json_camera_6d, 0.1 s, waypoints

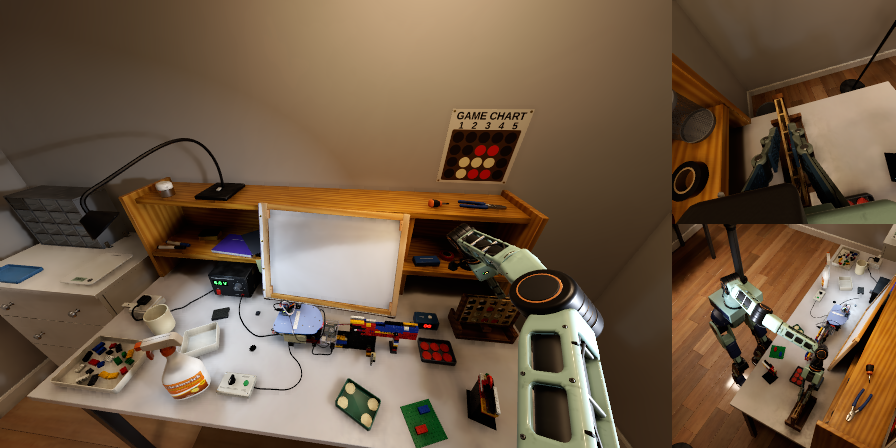R 577 238 798, 63 71 31, -12 49 -86, 17. Base. Head 22 30. Camera 825, 0 -87 -50
{"arm": {"position": [0.577, 0.238, 0.798], "rotation": [0.763, -0.510, -0.397, -0.120, 0.492, -0.862], "gripper": 0.017}, "base": [0.000, 0.000, 0.000], "head": [0.385, 0.525]}

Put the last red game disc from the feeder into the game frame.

{"arm": {"position": [0.573, 0.236, 0.787], "rotation": [0.764, -0.510, -0.397, -0.119, 0.492, -0.862], "gripper": 0.016}, "base": [0.000, 0.000, 0.000], "head": [0.382, 0.527]}
